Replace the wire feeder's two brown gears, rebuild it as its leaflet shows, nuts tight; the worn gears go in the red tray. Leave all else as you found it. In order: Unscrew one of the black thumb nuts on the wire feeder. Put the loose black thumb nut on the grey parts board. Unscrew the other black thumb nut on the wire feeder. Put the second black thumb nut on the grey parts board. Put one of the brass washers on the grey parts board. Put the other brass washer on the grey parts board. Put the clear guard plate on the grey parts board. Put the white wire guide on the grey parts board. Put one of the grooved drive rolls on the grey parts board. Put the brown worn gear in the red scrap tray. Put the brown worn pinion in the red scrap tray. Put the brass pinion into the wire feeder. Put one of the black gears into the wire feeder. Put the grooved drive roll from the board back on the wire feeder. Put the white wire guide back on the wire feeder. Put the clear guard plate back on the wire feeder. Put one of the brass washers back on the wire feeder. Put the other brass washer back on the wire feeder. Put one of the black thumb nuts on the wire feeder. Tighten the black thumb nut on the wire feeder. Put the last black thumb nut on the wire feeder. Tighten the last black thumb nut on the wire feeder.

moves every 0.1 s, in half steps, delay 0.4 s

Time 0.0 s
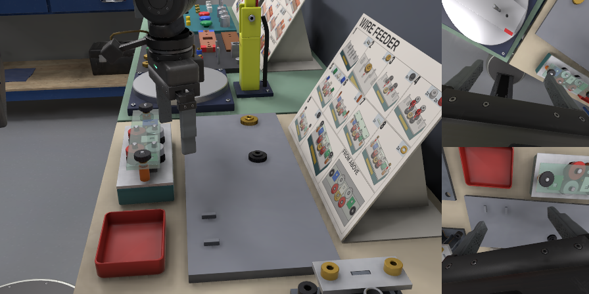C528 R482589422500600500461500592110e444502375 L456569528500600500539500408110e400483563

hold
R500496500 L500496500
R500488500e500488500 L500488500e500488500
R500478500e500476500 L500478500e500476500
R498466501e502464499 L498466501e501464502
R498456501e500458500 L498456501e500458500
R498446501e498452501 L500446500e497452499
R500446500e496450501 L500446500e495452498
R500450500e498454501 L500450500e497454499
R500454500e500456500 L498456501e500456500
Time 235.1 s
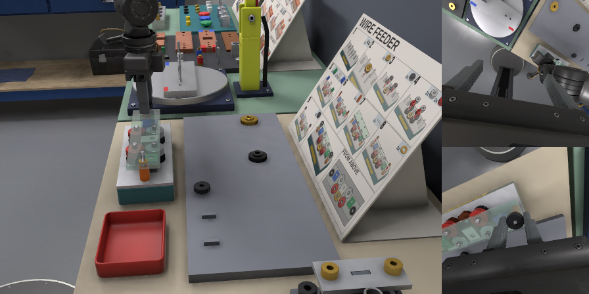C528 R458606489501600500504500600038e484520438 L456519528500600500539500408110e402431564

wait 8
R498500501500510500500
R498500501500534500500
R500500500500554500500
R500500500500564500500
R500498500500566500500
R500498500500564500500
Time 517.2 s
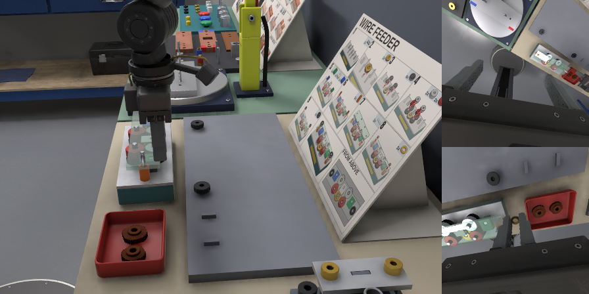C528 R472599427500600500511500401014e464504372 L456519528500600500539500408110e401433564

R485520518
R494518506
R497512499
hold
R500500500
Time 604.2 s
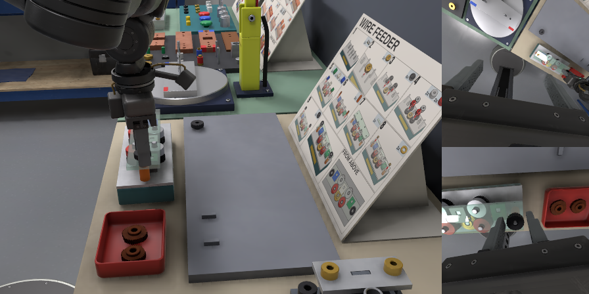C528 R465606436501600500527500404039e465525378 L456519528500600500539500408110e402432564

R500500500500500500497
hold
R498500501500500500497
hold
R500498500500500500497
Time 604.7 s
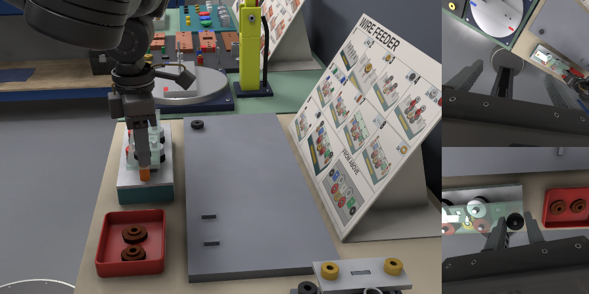C528 R465606436501600500527500404030e465525378 L456519528500600500539500408110e402432564

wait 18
R500498500500506500500
R500498500500518500500
R500498500500528500500
R500498500500532500500
R500498500500532500500
R500498500500532500500
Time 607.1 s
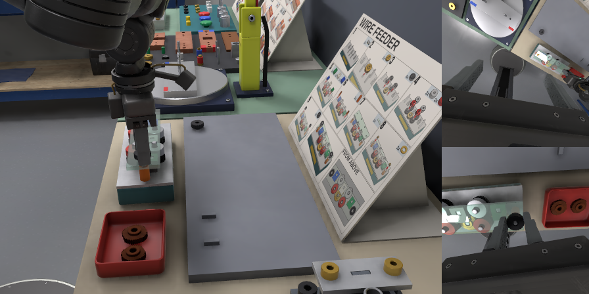C528 R465606436501600500524500403029e465525378 L456519528500600500539500408110e402432564

R500498500500532500500
R498498501500534500500
R498498501500532500500
R498498501500532500500
R498498501500532500500
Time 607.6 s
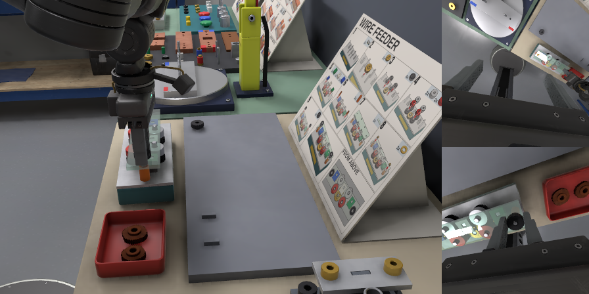C528 R465606436501600500496500400029e465525378 L456519528500600500539500408110e402432564

R499498503500532500500
R499498503500532500500
R499498503500534500500
R500498500500532500500
R500498500500532500500
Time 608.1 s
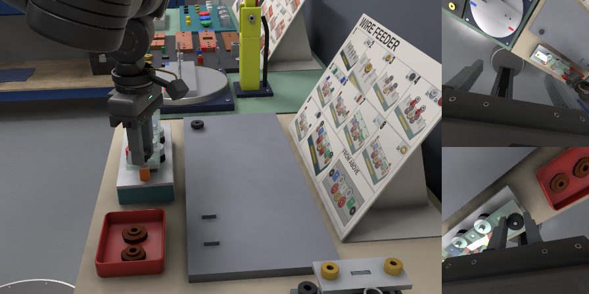C528 R465606435501600500468500405029e465525378 L456519528500600500539500408110e402432564

R500498500500532500500
R500498500500532500500
R500498500500528500500
R501498502500516500500
hold
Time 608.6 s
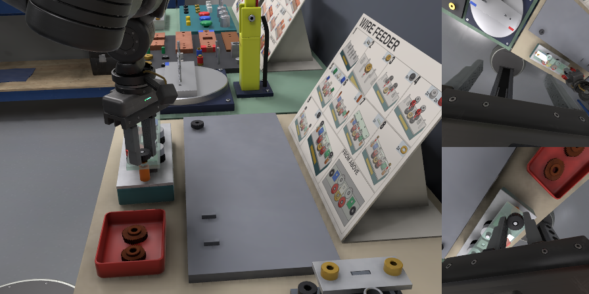C528 R465606435501600500442500419029e465525378 L456519528500600500539500408110e402432564

hold
R501498502500502500500
R500498500500526500500
R500500500502556499500
R500500500502576499500
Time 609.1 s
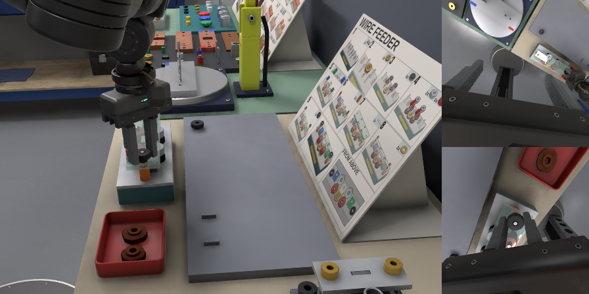C528 R465606435500600499430500429029e465525378 L456519528500600500539500408110e402432564

R500500500500582500500
R500500500500584500500
R501500502500584500500
R501498502500582500500
R499498503500582500500
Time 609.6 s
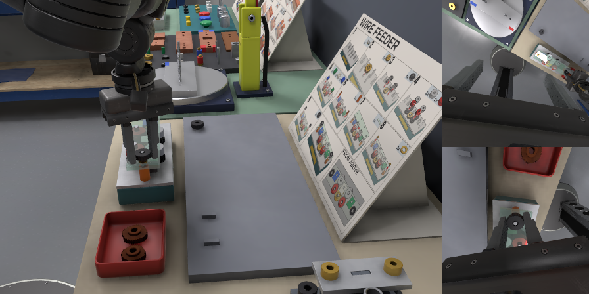C528 R465606435500600500405500468029e465525378 L456519528500600500539500408110e402432564

R499498503502582499500
R499498503502582499500
R501498502500582500500
R500498500500580500500
R500498500500556500500
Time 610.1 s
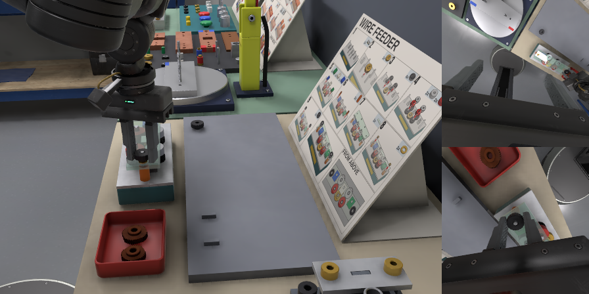C528 R465606435500600500408500540029e465525378 L456519528500600500539500408110e402432564

R500498500500524500500
hold
hold
R500500500500500500516
hold
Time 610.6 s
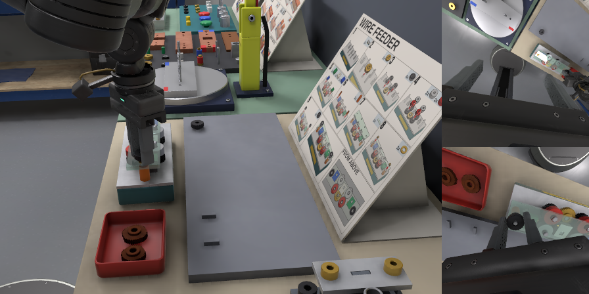C528 R464606435500600500442500582029e465525378 L456519528500600500539500408110e402432564

hold
hold
hold
hold
hold
hold
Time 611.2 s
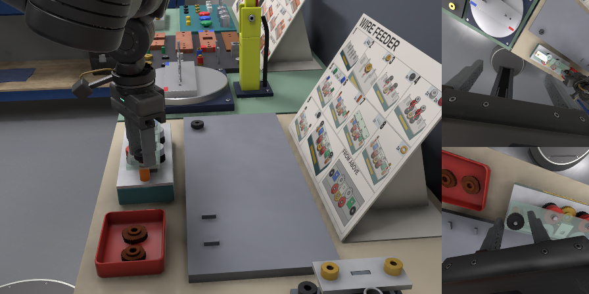C528 R465607435500600500442500582045e465525378 L456519528500600500539500408110e402432564

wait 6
R500500500500490500500
R500500500500466500500
R500498500500446500500
R498498501500436500500
R499500503500436500500
R501500502500434500500
R500500500500434500500
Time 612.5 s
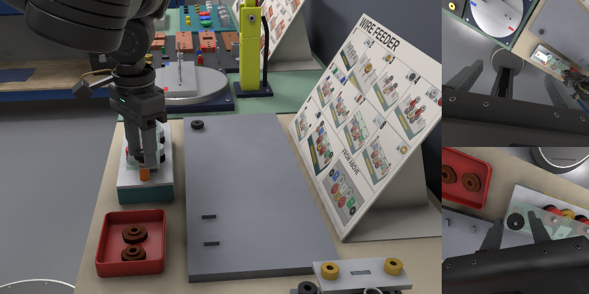C528 R465607435500600500430500572045e465525378 L456519528500600500539500408110e402432564

R500500500500434500500
R498500501500436500500
R500500500499436498500
R500500500499434498500
R500498500500434500500
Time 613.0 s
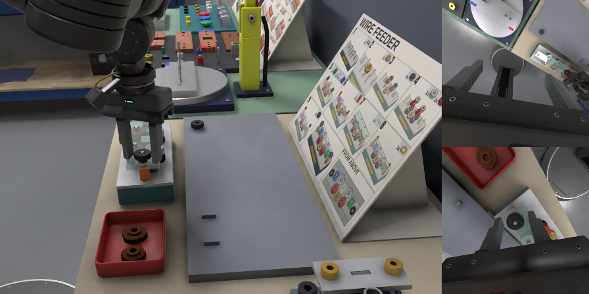C528 R464607435500600500402500522045e465525378 L456519528500600500539500408110e402432564

R500498500498436501500
R500500500498436501500
R501500502500436500500
R500500500500434500500
R500500500500434500500
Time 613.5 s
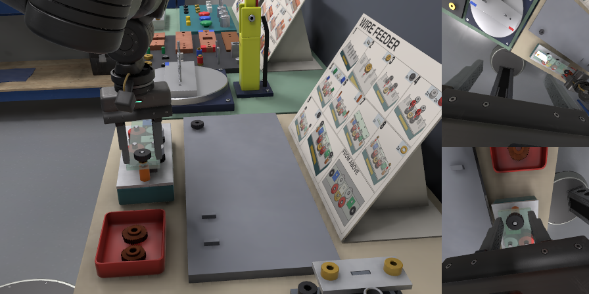C528 R465606435500600500407500464045e465525378 L456519528500600500539500408110e402432564

R498500501500436500500
R498500501500436500500
R500500500500434500500
R502500499500434500500
R500498500500436500500
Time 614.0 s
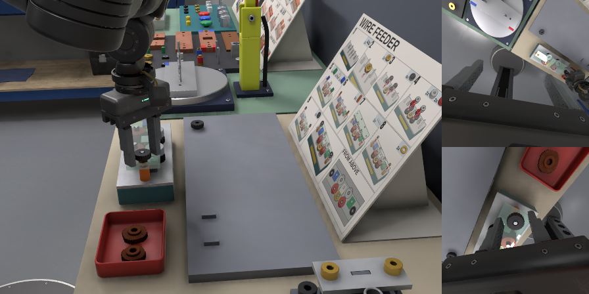C528 R465607436501600500441500419045e465525378 L456519528500600500539500408110e402432564

R500498500500436500500
R500500500500434500500
R500500500500434500500
R498500501500436500500
R498500501500436500500
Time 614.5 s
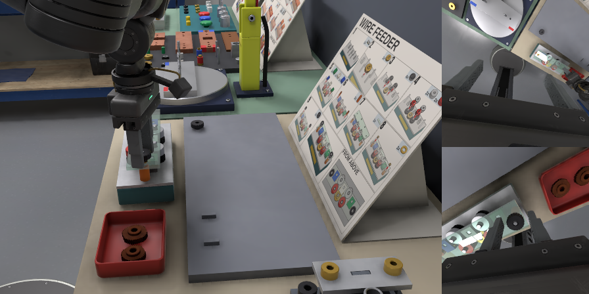C528 R465606436501600500495500400045e465525378 L456519528500600500539500408110e402432564

R498500501500444500500
R500500500500468500500
hold
hold
hold
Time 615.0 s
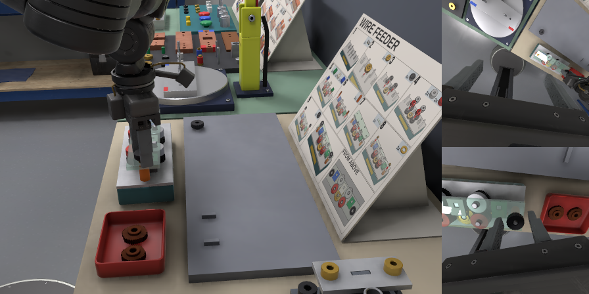C528 R465606436501600500550500414045e465526378 L456519528500600500539500408110e402432564

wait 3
R500500500500500500497
hold
hold
R498498501500500500497
hold
R500500500500500500497
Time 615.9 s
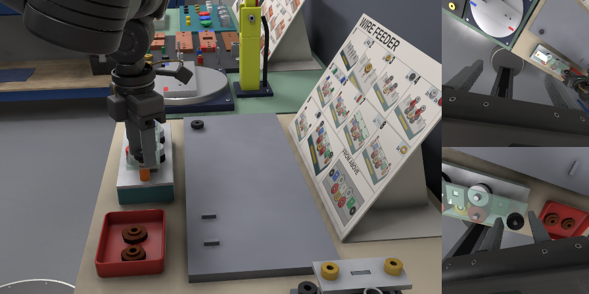C528 R465607436501600500558500418044e465526378 L456519528500600500539500408110e402432564

hold
R500500500500500500497
hold
R500500500500500500497
hold
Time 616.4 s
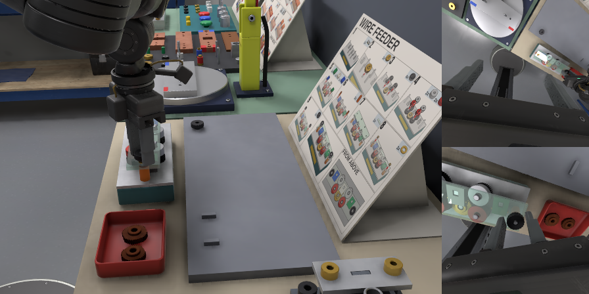C528 R465607436500600500558500418036e465526378 L456519528500600500539500408110e402432564

R500500500500500500497
hold
R500498500499500498497
hold
hold
hold
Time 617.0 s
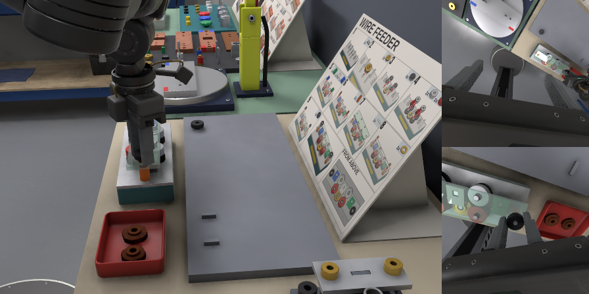C528 R465607436500600500558500418029e465526377 L456519528500600500539500408110e402432564

hold
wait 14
R500500500500512500500
R500500500500542500500
R500500500500570500500
R500500500500582500500
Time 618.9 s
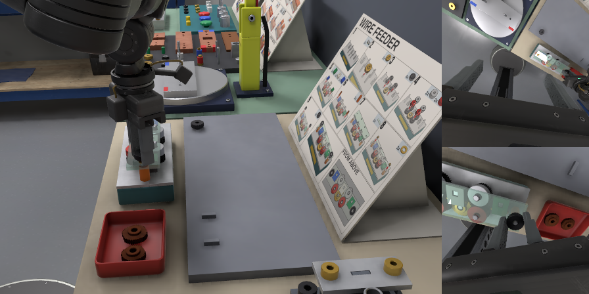C528 R465607436501600500558499418029e465526378 L456519528500600500539500408110e402432564

R500500500500584500500
R500500500502586499500
R500500500502586499500
R500500500500584500500
R500500500500582500500
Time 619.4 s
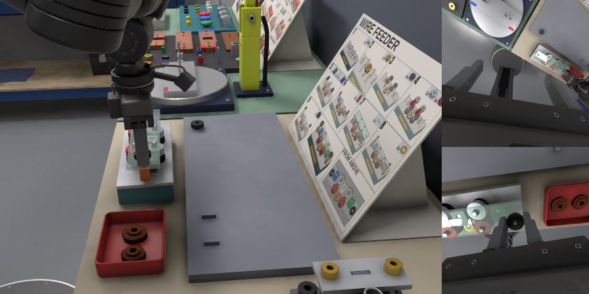C528 R465607436501600500506499400029e465525378 L456519528500600500539500408110e402432564

R500500500500584500500
R500500500500584500500
R498500501500584500500
R498500501502584499500
R500500500502584499500
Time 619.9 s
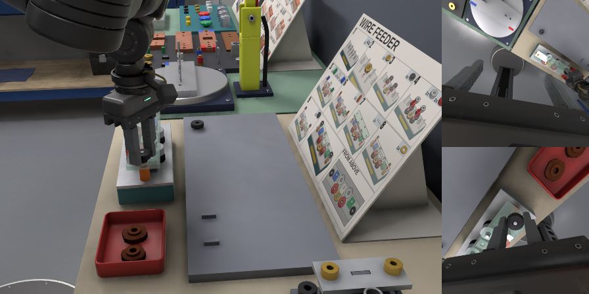C528 R465607435501600499436500423029e465525378 L456519528500600500539500408110e402432564

R500500500500586500500
R500498500500586500500
R500498500500584500500
R500498500500584500500
R500498500500584500500
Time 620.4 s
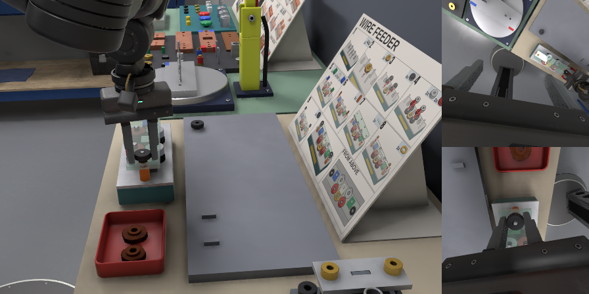C528 R465607435501600499401500487029e465525378 L456519528500600500539500408110e402432564

R500498500502584499500
R498498501502584499500
R498498501500572500500
R500498500500540500500
R500498500500514500500
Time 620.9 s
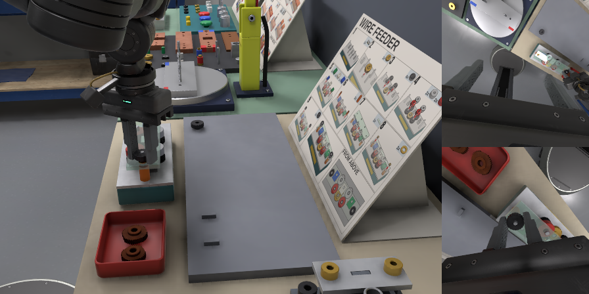C528 R465607435500600500419500559029e465525378 L456519528500600500539500408110e402432564

hold
hold
R500500500500500500516
hold
hold
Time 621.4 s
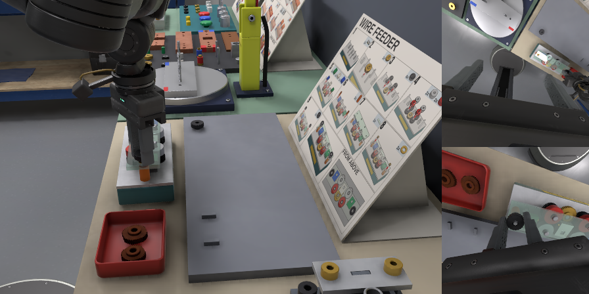C528 R465607435500600500443500582029e465525378 L456519528500600500539500408110e402432564

hold
hold
hold
hold
hold
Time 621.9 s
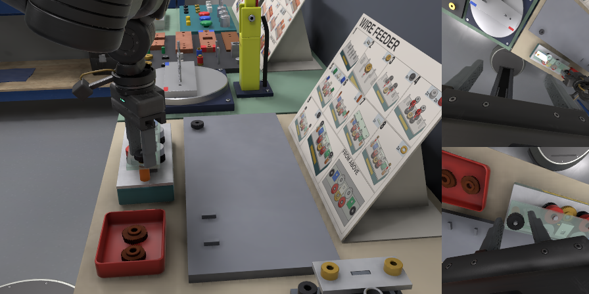C528 R465607435500600500443500582045e465525378 L456519528500600500539500408110e402432564

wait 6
R500500500500490500500
R500500500500466500500
R500500500500446500500
R498498501500436500500
R498498501500434500500
R500500500500436500500
R500500500500436500500
R500500500500434500500
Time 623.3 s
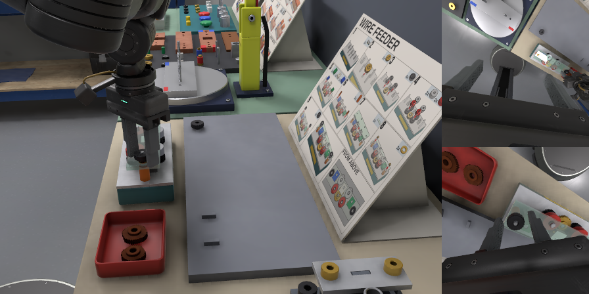C528 R465607435500600500419500559045e465526378 L456519528500600500539500408110e402432564

R498500501500434500500
R498500501500436500500
R498500501499436498500
R500500500499434498500
R500500500498434501500
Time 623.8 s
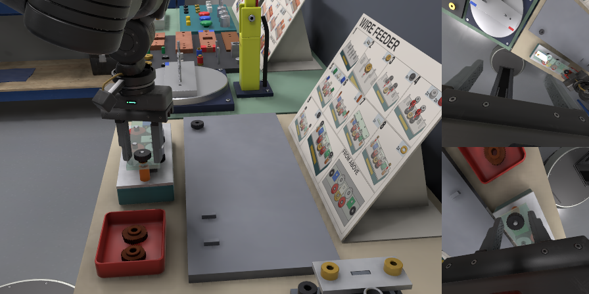C528 R465607435500600500400500505045e465526378 L456519528500600500539500408110e402432564

R501500502498434501500
R501498502500436500500
R500498500500436500500
R500500500500436500500
R500500500500434500500
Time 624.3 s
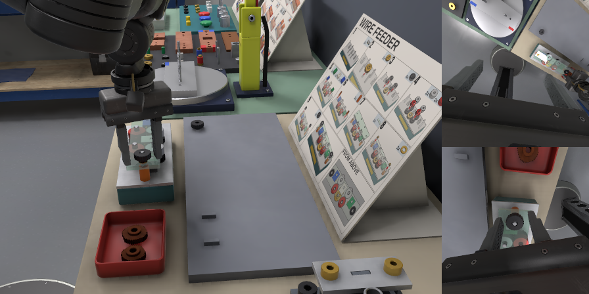C528 R464607435500600499414500449045e465525378 L456519528500600500539500408110e402432564

R500500500500434500500
R500500500500436500500
R501500502500436500500
R500500500500434500500
R500500500500434500500
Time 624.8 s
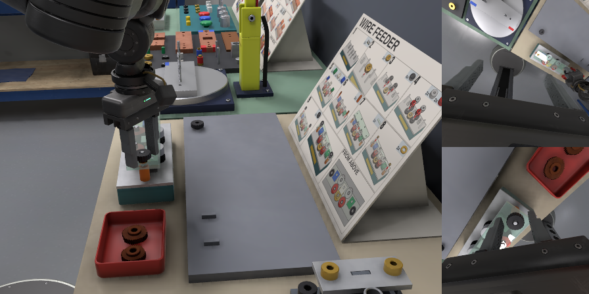C528 R465607436501600500456500410045e465526378 L456519528500600500539500408110e402432564

R499500498500434500500
R500498500500436500500
R498500501500436500500
R498500501500436500500
R498500501500444500500
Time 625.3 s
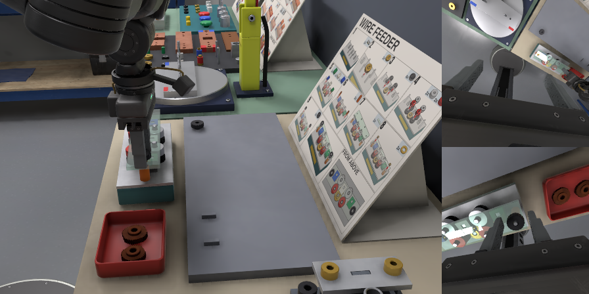C528 R465607436501600500513500401045e465526378 L456519528500600500539500408110e402432564

R500498500500468500500
hold
hold
hold
hold
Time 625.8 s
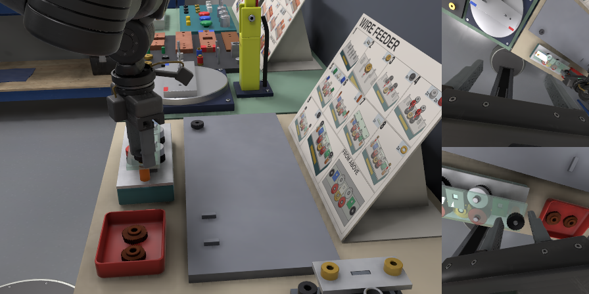C528 R465607436501600500557500418045e465526378 L456519528500600500539500408110e402432564

hold
hold
R500500500500500500497
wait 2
R500500500500500500497
hold
R500500500500500500497
hold
R498500501500500500497
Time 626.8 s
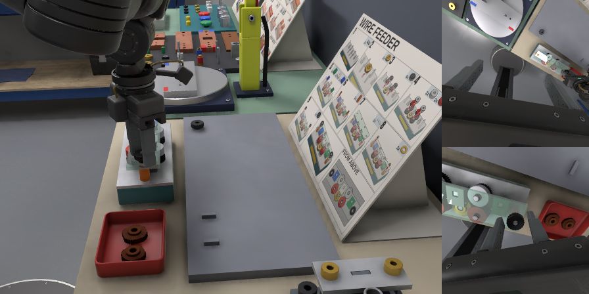C528 R465607436500600500557500418038e465526378 L456519528500600500539500408110e402432564

hold
R500500500500500500497
hold
R500500500500500500497
hold
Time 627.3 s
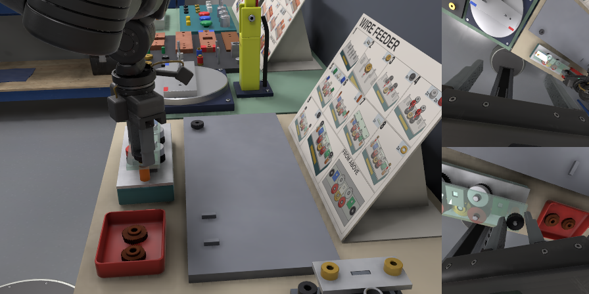C528 R465607436500600500557500418032e465526378 L456519528500600500539500408110e402432564

R500500500499500498497
hold
hold
hold
hold
hold
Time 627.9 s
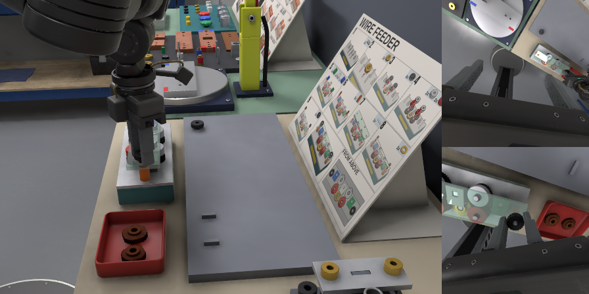C528 R465607436501600500557500418029e465526378 L456519528500600500539500408110e402432564

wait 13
R500500500500512500500
R500500500500542500500
R500500500500570500500
R500500500500584500500
R500500500500586500500
R500500500500584500500
R500500500500584500500
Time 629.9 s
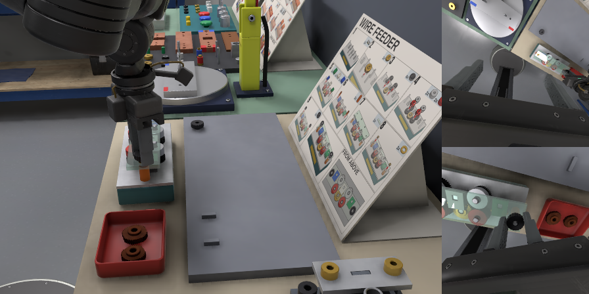C528 R465607436501600500541500409029e465526378 L456519528500600500539500408110e402432564

R500500500502584499500
R500500500502584499500
R500500500500586500500
R500500500500584500500
R500500500500584500500
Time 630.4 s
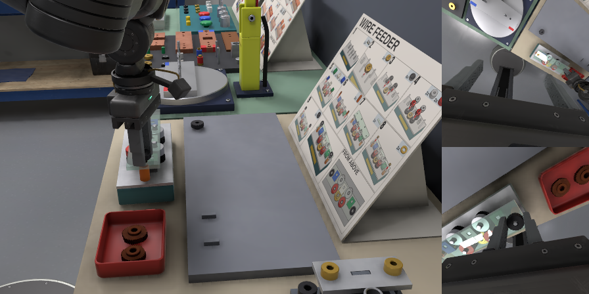C528 R465607435501600499468500405029e465526378 L456519528500600500539500408110e402432564

R500500500500584500500
R500500500502584499500
R500500500502584499500
R500500500500584500500
R500500500500584500500
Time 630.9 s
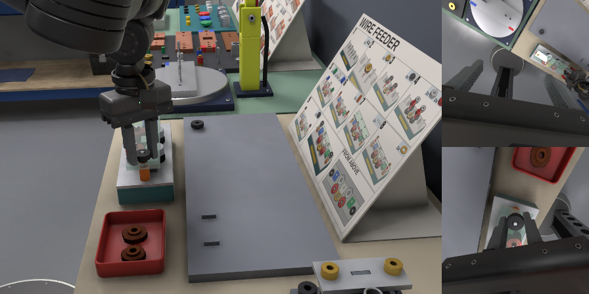C528 R465607435501600499412500452029e465526378 L456519528500600500539500408110e402432564

R500500500500586500500
R500500500500586500500
R500500500500584500500
R500500500500584500500
R500500500500572500500
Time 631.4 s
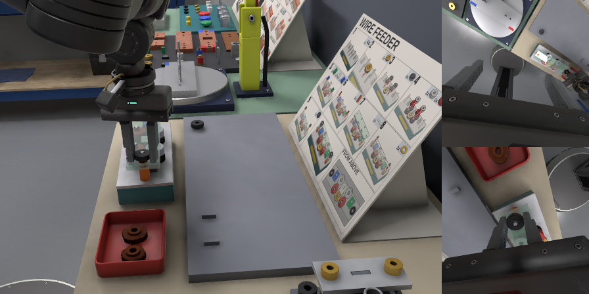C528 R465607435500600499403501525029e465526378 L456519528500600500539500408110e402432564

R500498500500542500500
hold
hold
R500500500500500500516
hold
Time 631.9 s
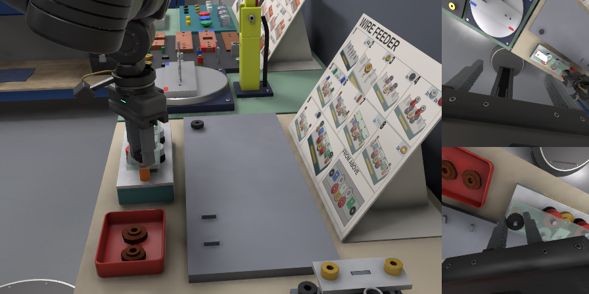C528 R465607435500600499441500581029e465526378 L456519528500600500539500408110e402432564

hold
hold
hold
hold
hold
